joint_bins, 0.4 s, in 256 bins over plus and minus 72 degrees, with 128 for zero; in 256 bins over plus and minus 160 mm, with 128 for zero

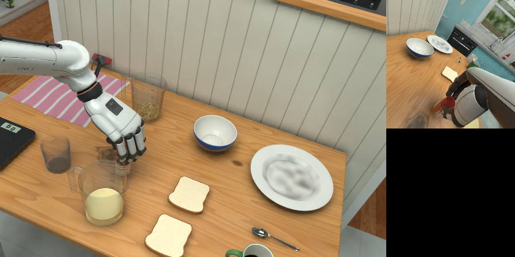R joints 53 17 103 -63 73 85, 291 -521 106, 1 -2 -100, -72 -69 1, 29, tips 22 41 176, 30 91 178, 5 92 178, -18 86 173, -39 89 155. Torso joints 380. Camera -394 -322 873, 63 -38 -68, -40 -91 14

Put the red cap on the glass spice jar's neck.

129 147 100 126 174 143 27 128 128 128 128 128 128 128 128 128 128 128 128 128 128 128 128
